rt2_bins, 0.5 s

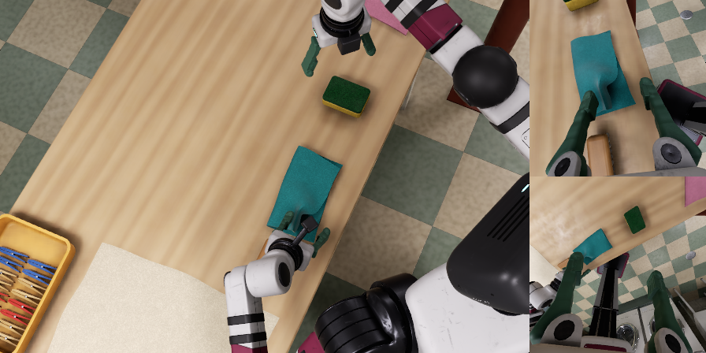R 524 59 1212, 0 0 -100, 0 -100 0, 100. L 327 196 914, 48 -50 -72, -72 -70 0, 68. Camera 5 299 2216, 33 -4 -94, -32 -94 -7

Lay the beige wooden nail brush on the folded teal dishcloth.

0 128 128 128 128 128 128 0 127 127 150 128 128 128 82
